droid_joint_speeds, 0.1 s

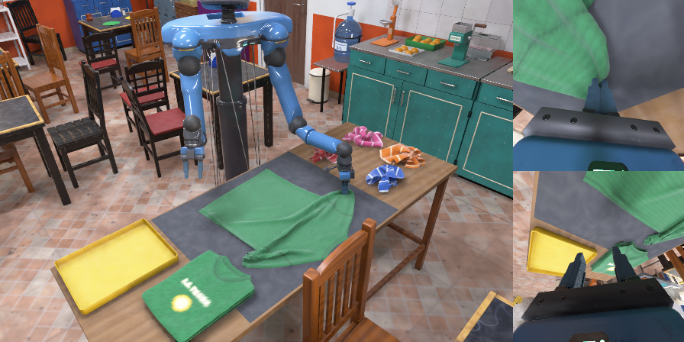R joints 3 20 118 -6 -113 9, 571 -257 1043, 41 -11 -90, 26 97 0, 50. L joints 27 24 72 0 -88 44, 556 457 825, 12 7 -99, -94 34 -9, 4. Torso joints 701. Base. Camera 1978 -207 1981, -82 13 -56, 18 98 -3

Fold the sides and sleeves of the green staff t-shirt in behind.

[0.00, -0.01, 0.03, 0.00, -0.01, 0.00, 0.47, 0.07, -0.10, 0.16, -0.01, -0.05, 0.09, 0.98, 0.000, -0.030, 0.060, -0.14]
